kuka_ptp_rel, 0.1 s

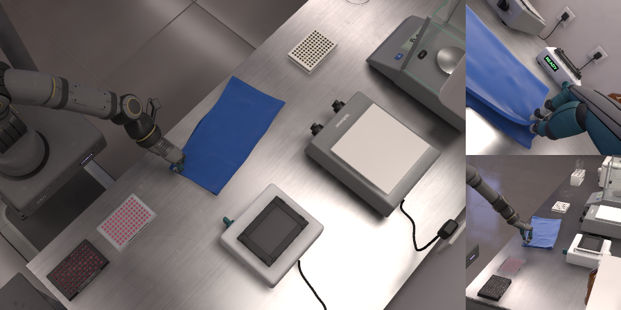R joints -3 11 46 130 95 -35 -68, 396 247 929, 14 1 -99, 99 8 14, 0, tips 14 32 106, 23 41 105, 3 38 106. Torso joints 533. Camera 862 -77 2295, -26 30 -92, 74 67 1

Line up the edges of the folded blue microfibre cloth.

PTP_REL {A1 -0.04, A2 0.24, A3 -0.06, A4 0.03, A5 -0.25, A6 0.01, A7 0.27}
